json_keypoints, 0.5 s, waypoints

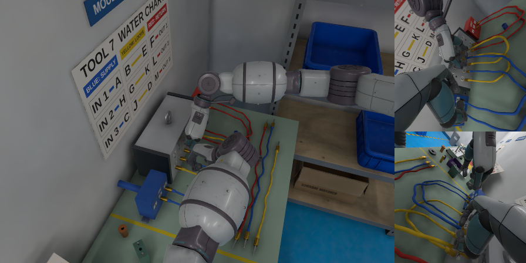R 771 -148 102, 23 -1 -97, -27 96 -7, 4, tips 26 40 133, 29 73 136, 9 56 78. L 653 -13 144, 17 37 -91, -91 42 0, 13, tips 24 -35 134, 26 -82 135, 9 -54 93. Base. Camera 308 429 961, 42 -54 -73, -80 -60 0
{"right": {"points": [743.3, -146.9, 219.0, 774.0, -159.5, 103.0, 767.3, -136.1, 101.3], "thumb": [25.8, 39.9, 133.3], "index": [28.7, 73.1, 135.8], "middle": [9.0, 56.2, 78.3]}, "left": {"points": [632.0, -56.9, 253.9, 637.9, -5.8, 144.3, 667.7, -19.7, 144.3], "thumb": [23.8, -34.6, 133.6], "index": [25.7, -81.7, 135.2], "middle": [8.6, -54.1, 92.8]}, "base": [0.0, 0.0, 0.000]}

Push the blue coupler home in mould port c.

{"right": {"points": [727.9, -152.8, 217.8, 764.8, -164.9, 103.3, 755.7, -137.3, 101.1], "thumb": [23.8, 37.2, 132.8], "index": [25.9, 79.6, 134.8], "middle": [9.0, 53.8, 91.4]}, "left": {"points": [632.4, -57.1, 254.7, 638.5, -6.0, 145.1, 668.1, -19.9, 145.1], "thumb": [23.8, -34.3, 133.7], "index": [25.4, -81.4, 135.1], "middle": [8.6, -54.1, 92.9]}, "base": [-0.2, 0.0, 0.000]}
